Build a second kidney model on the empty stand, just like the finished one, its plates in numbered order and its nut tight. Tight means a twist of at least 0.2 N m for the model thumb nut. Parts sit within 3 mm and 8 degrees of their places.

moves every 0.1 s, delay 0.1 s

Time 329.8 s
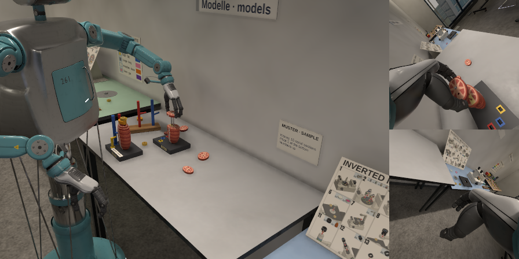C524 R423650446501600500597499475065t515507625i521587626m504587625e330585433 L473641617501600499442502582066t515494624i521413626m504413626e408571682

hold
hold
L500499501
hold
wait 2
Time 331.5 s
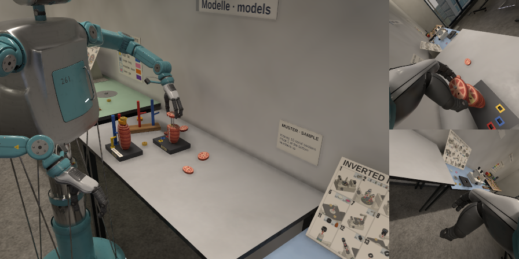C524 R423650446501600500597499475065t515507625i521587626m504587625e330585433 L473642617501600499442502582066t515494624i521413626m504413626e408572682

hold
L499501500
hold
L500502500
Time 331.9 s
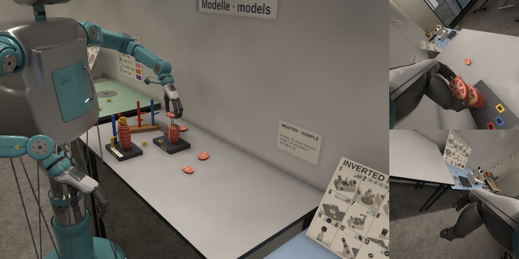C524 R423650446501600500597499475065t515507625i521587626m504587625e330585433 L473643617501600499442502582066t515494624i521413626m504412626e408572682

L500503500
hold
hold
hold
L500503501
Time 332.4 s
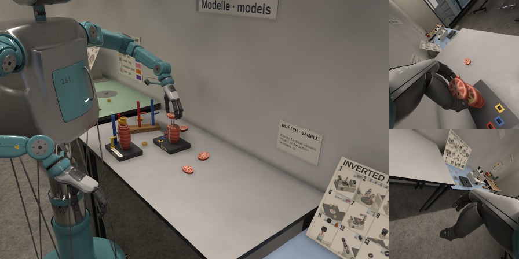C524 R423650446501600500597499475065t515507625i521587626m504587625e330585433 L473643617501600499442502582066t515494624i521413626m504412626e408572682

L499506501
L499509500
L499513501
L500516501
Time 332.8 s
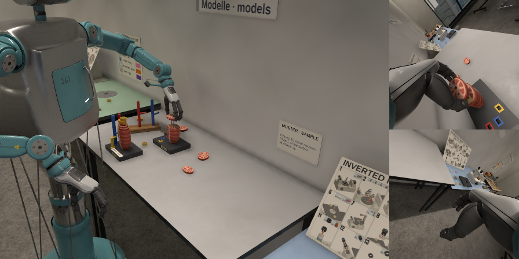C524 R423650446501600500597499475065t515507625i521587626m504587625e330585433 L473647617501600499442502582066t515494624i521413626m504412626e408574681

L500517501
L500517500
L499516500
L500512500
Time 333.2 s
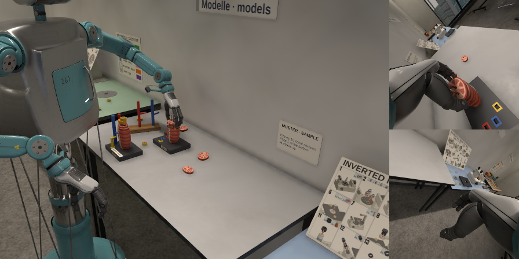C524 R423650446501600500597499475065t515507625i521587626m504587625e330585433 L473654617501600499442502582066t515493624i521413626m504412626e408579679

L500507500
L500503500
L500501500
hold
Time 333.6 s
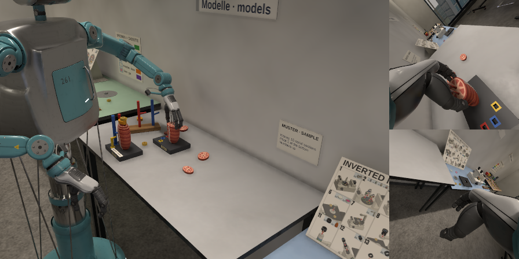C524 R423650446501600500597499475065t515507625i521587626m504587625e330585433 L473656617501600499442502582065t515493624i521413626m504412626e408580679

hold
Lt500493500i499504500m501503500
Lt500499500i500500501m500501500
Lt500503500i500498500m500498500
Lt500504500i500497500m500497500
Lt500504500i500497500m500496500
Lt500505500i500495500m500495500
Lt500508500i500492500m500493500
Li500494499
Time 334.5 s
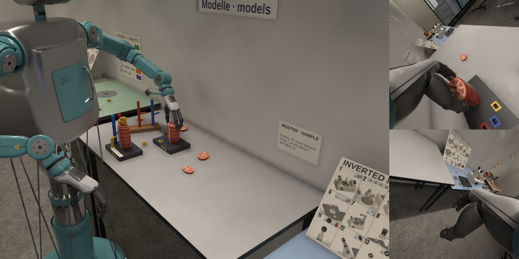C524 R423650446501600500597499475065t515507625i521587626m504587625e330585433 L473656617501600499442502582079t515500624i521406626m504406626e408580679

hold
Lt500501500m500499499
hold
hold
L500497500
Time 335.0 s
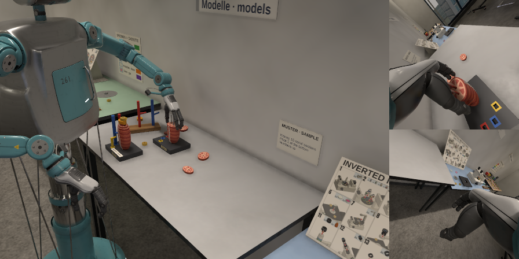C524 R423650446501600500597499475065t515507625i521587626m504587625e330585433 L473656617501600499442502582086t515504624i521403625m504403625e408580679

L500492499
L501485499
L501479500
L501473500500501501500
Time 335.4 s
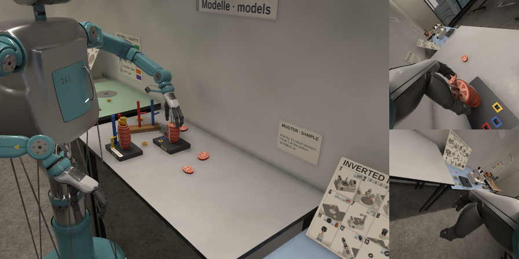C524 R423650446501600500597499475065t515507625i521587626m504587625e330585433 L473650617501600499442502582086t515504624i521403625m504403625e408577680

L500468499501500501500
L500469499
L500473500
L500479501
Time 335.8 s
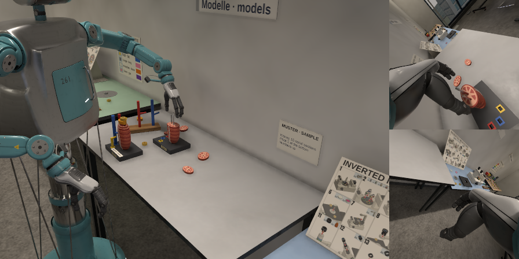C524 R423650446501600500597499475065t515507625i521587626m504587625e330585433 L473638617501600500442500582086t515504624i521403625m504403625e408570682

L500485501
L500491500
hold
hold
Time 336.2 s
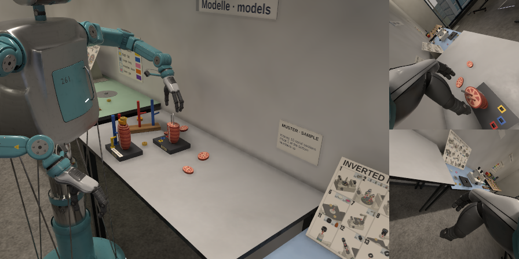C524 R423650446501600500597499475065t515507625i521587626m504587625e330585433 L473633617501600500442500582086t515504624i521403625m504403625e408567683

hold
R500497500e499500502 L500497501e500495500
R500491500e497499506 L499491501e499491500
R500485500e496497508 L500484501e498489500
R500484500e496497509 L500484500e498490499
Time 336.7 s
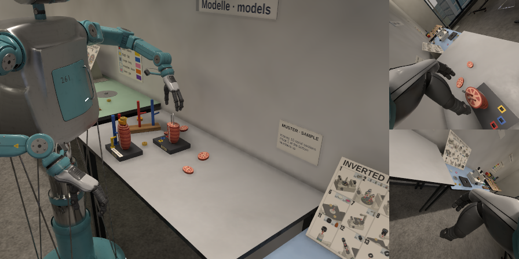C524 R423648446501600500597499475065t515507625i521587626m504587625e329585434 L473631617500600500442500582086t515504624i521403625m504403625e408565683

R500490500e496501509 L500490500e498494499
Re498504507 Le499500499
hold
hold
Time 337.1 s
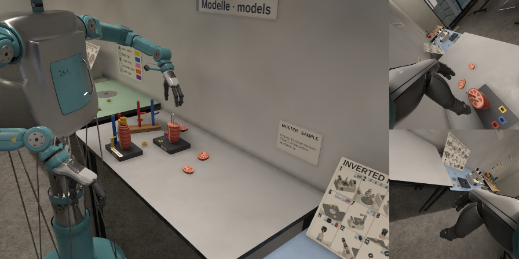C524 R423644446501600500597499475065t515507625i521587626m504587625e328585438 L473627617500600500442500582086t515504624i521403625m504403625e407563683

hold
L505500496500498500500t500499500
L511502492500494500500t500497500i500502500m500502500
L517504487500490500500t500495501i500504501
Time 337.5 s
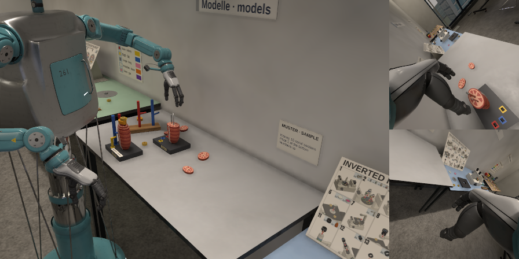C524 R423644446501600500597499475065t515507625i521587626m504587625e328585437 L474627616500600500441500580085t515503624i521403625m504403625e408566681

L521505484500488500500t500498500i500503500m500503500
L526505480500485500500t500498500m500501500
L530505478500483499500t500494500i500503500m500502500
L531505476500482499500t500497500m500504500
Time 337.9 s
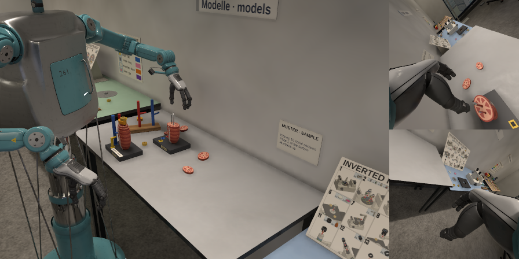C524 R423644446501600500597499475065t515507625i521587626m504587625e328585437 L484629609500600500426500567078t515500625i521407625m504406625e415579672

L530505476500482499500t500497500i500503500m500502500
L531505477500482499500i500501500m500502501
L531507478500483499500t500497500i500504500m500505501
L530515479500483499500i500501500m500502500
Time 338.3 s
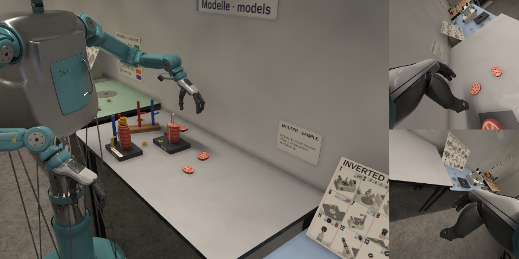C524 R423644446501600500597499475065t515507625i521587626m504587625e328585437 L497631599500600499411501546071t515496625i521410626m504408626e423589658

L528525482500484499500t500499500i500501500m500501500
L521535488501487499500t500499500i500501500m500501500
L515543494501491499500t500494500i500504500m500503500
L509547498500494499500t500499500i499500500m500501500
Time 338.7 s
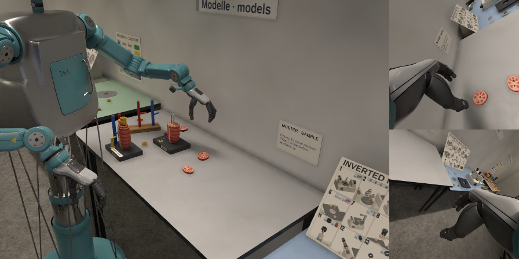C524 R423644446501600500597499475065t515507625i521587626m504587625e328585437 L508643592501600500403501526067t515494625i521412626m504411626e427596643

L506547500500496499500t500495500i500504500m500502500
L503546501t500502500i500499500m500501500
L501543501500499500500
L499537501i500499500
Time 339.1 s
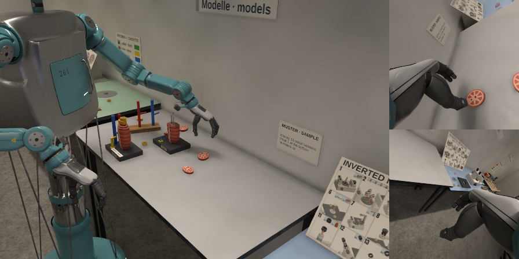C524 R423644446501600500597499475065t515507625i521587626m504587625e328585437 L510662592501600500402501521062t515491625i521414626m504413626e426601635

L499531500
L499525500
L500519500
L500512500
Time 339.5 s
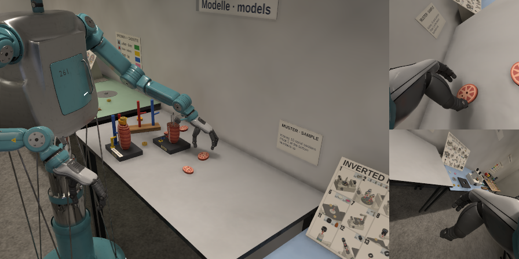C524 R423644446501600500597499475065t515507625i521587626m504587625e328585437 L510674592501600500402501521064t515493625i521414626m504414626e426602630

L500508501
L500504500
hold
hold
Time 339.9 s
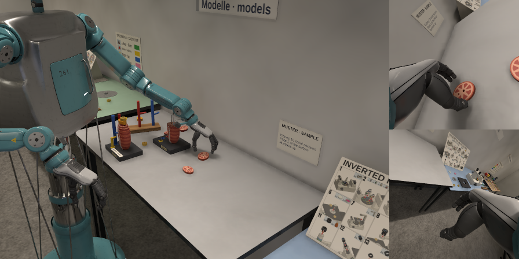C524 R423644446501600500597499475065t515507625i521587626m504587625e328585437 L510677592501600500402501521064t515493625i521414626m504414626e426603629

hold
L500503500500502500500t500499500i500501500m500501500
L500507500500504500500t500494500i500503500m500503500
L500510500t500499500i500501500m500501500
L500510500t500501500
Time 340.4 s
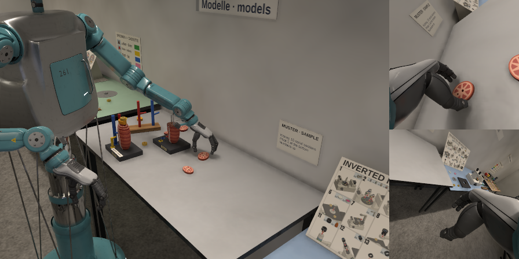C524 R423644446501600500597499475065t515507625i521587626m504587625e328585437 L510679592501600500403501524062t515491625i521415626m504415626e427602628

L500510500
L500508500
L500506500
L500504500
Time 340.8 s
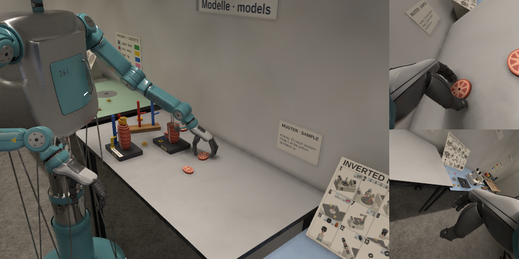C524 R423644446501600500597499475065t515507625i521587626m504587625e328585437 L510683592501600500403501524062t515492625i521415626m504415626e428602625

hold
L500501500
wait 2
Lt500496500i500504500m500505500
hold
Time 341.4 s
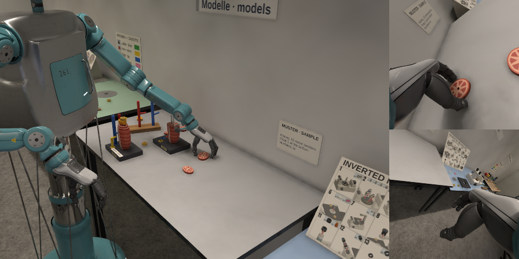C524 R423644446501600500597499475065t515507625i521587626m504587625e328585437 L510684592501600500403501524061t515492625i521416626m504416626e428602624

Li500504500m500505500
Lt500496500i500505500m500505500
Li500505500m500506500
Lt500496500i500505500m500506500
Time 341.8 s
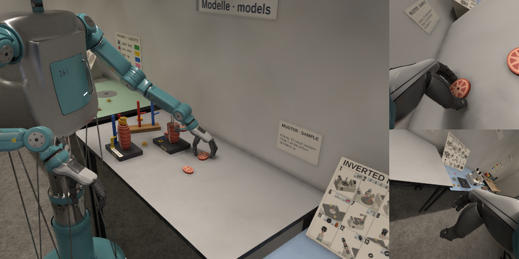C524 R423644446501600500597499475065t515507625i521587626m504587625e328585437 L510684592501600500403501524053t515489625i521421626m504421626e428602624

Lt500496500i500506500m500506500
Lt500495500i500506500m500502500
Lt500501500i500506500m500500499
Lt500495499i500503499m500502499
Lt501490499i500505499m500504499
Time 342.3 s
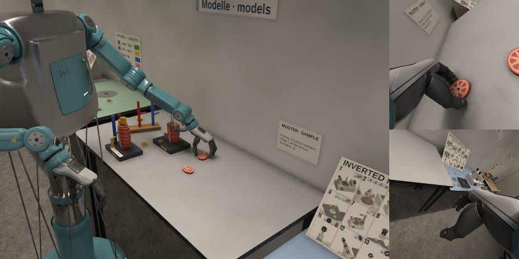C524 R423644446501600500597499475065t515507625i521587626m504587625e328585437 L510684592501600500403501524048t515490625i521427626m504425625e428602624

Lt501484498i500507498m500505499
hold
L500501500t501485498i499509498m500506499
hold
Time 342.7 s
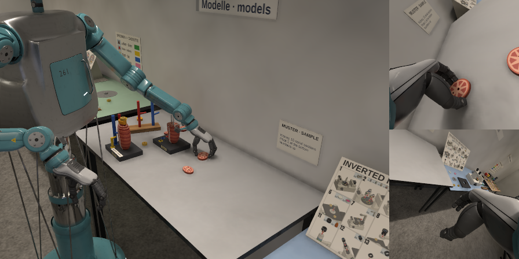C524 R423644446501600500597499475065t515507625i521587626m504587625e328585437 L510684592501600500403501524046t515488624i521427625m504426625e428602624

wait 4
L500500500
hold
L500499500
L500498500
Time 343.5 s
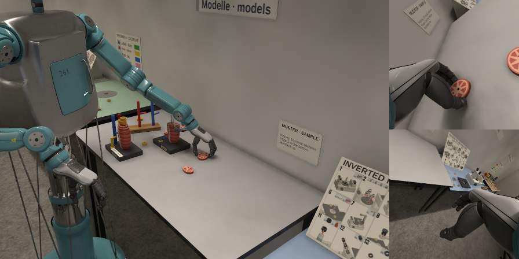C524 R423644446501600500597499475065t515507625i521587626m504587625e328585437 L510684592501600500403501524046t515488624i521427625m504427625e428602624

L500497500
L500496500
L500494500
L500493500t500485499
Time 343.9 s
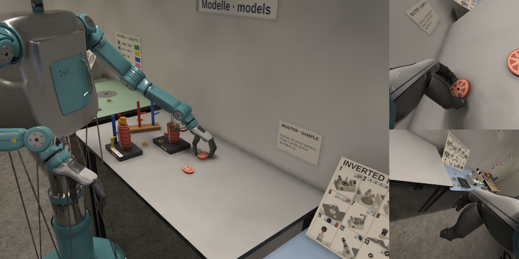C524 R423644446501600500597499475065t515507625i521587626m504587625e328585437 L510682592501600500403501524046t515488624i521427625m504427625e427602626

hold
L500498500
hold
hold
